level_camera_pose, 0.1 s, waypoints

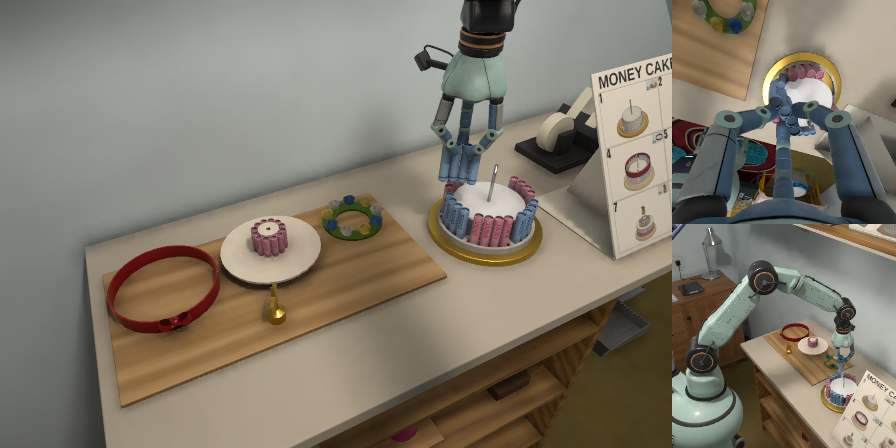R 191 380 656, -1 100 0, 95 1 30, 15, tips 0 -15 146, 15 9 147, -13 6 146. Base. Camera 552, -2 63 78, 100 3 0
R548595414499600500595501530015t500500500i500500500m500500500 B500500500

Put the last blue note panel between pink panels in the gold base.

R558598424500600501596500528000t500501500i497498498m502500500
